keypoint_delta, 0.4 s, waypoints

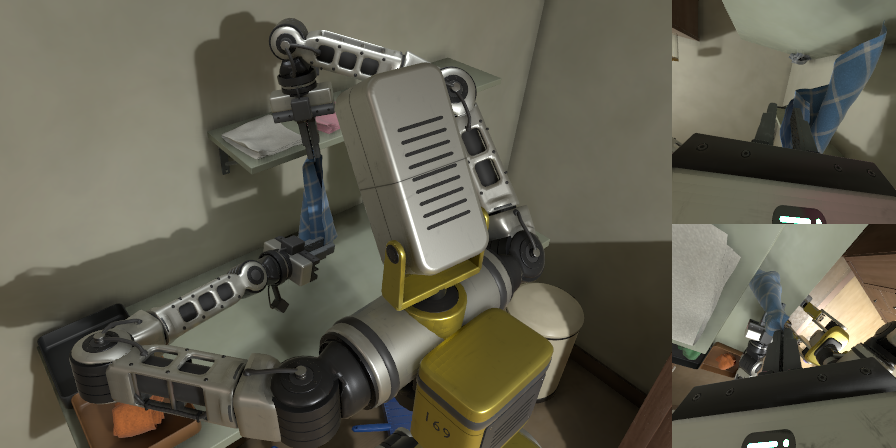R -43 514 912, 18 98 -11, 98 -18 1, 2. L -26 724 885, 66 21 72, -74 0 68, 21. Base. Camera 917, 0 60 80, 100 0 0

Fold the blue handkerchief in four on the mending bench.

R501500500495502500504500500 L504499500504500496497500502
